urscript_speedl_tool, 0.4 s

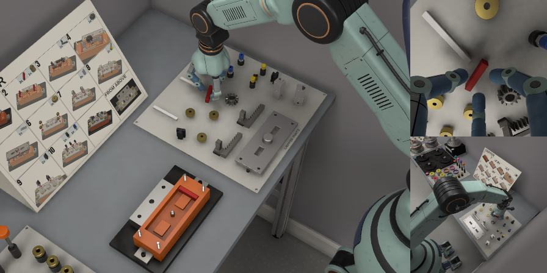R 17 1120 960, 0 100 0, 97 0 -22, 31, tips 0 -23 147, 20 12 146, -20 12 146. Base. Camera 1153, 0 81 58, 100 0 0

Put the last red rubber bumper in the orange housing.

speedl(in_tool([0.000, 0.000, 0.029, 0.01, 0.00, 0.00]), a=5)
rq_move(201)
set_thumb([0.000, 0.000, 0.000])
set_index([0.000, 0.000, 0.000])
set_middle([0.000, 0.000, 0.000])
set_base([0.000, 0.000, 0.000])
